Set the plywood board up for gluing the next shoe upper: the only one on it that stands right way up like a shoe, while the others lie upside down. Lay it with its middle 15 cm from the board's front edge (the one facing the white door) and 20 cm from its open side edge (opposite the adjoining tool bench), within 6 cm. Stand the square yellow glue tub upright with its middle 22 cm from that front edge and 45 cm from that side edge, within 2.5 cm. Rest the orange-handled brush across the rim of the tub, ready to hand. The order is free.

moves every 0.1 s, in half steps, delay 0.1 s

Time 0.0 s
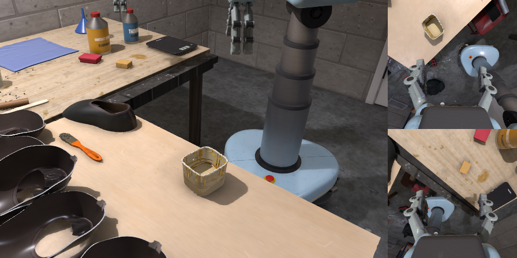C534 R431581580500600500490500600104e506550587 L523563435500600501490499599104e584475393

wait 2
L494500494501498503500
L483504485500496504500
L474506474499496509500
L465508465497492512500
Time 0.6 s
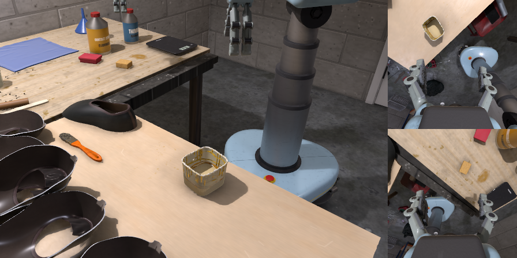C534 R431581580500600500490500600104e506550587 L521564432498600500488499599104e585480391

R503498499 L460514454499488513500
L455520447498486515500
L455526439498482515500e525604490
L458534434498480515500e522620495
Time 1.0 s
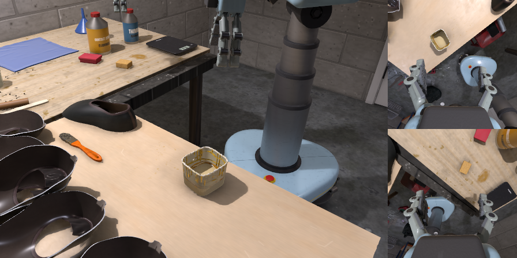C534 R431581580500600500490500600104e506550587 L512567422487599499479498598104e590497388

R500498500 L465546431497478512500e517622503
L473558434498474508500
L480568441498472503500
L488578450500472500500
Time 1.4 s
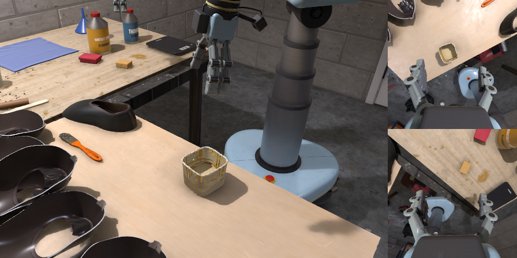C534 R431581580500600500490500600104e506550587 L505578407481598496463496593104e593524391

L496586465499474497500
L504590479501476494500
L509592494504476490500
L510588506503480488500
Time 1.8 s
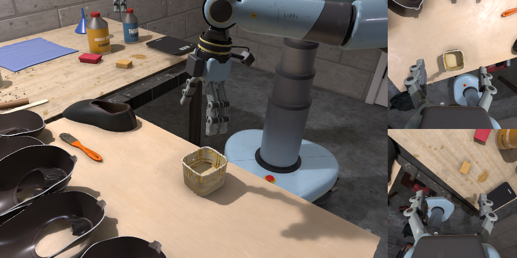C534 R431581580500600500490500600104e506550587 L504598400486599496446496584104e592547401

L510582518504484486500
L511570523505486489500
L512558526505490489500
L509544524504494490500
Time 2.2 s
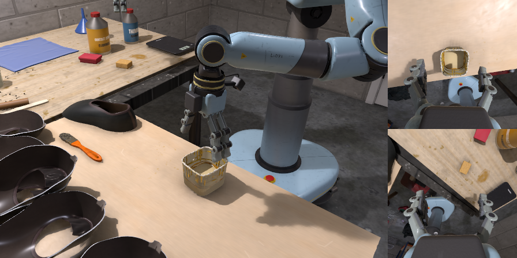C534 R431581580500600500490500600104e506550587 L506615404496600499436498577104e588561412

L505530519501496494500
L505514510
L502504504
hold
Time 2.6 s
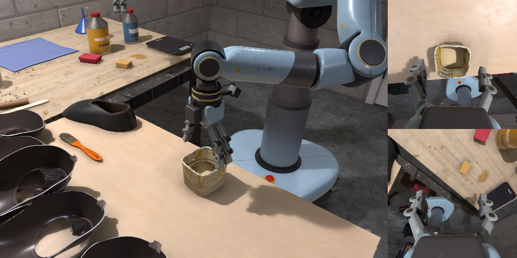C534 R431581580500600500490500600104e506550587 L507620407500600500435500576104e587565416

hold
L502518504501500498500
L504536505
L504546505
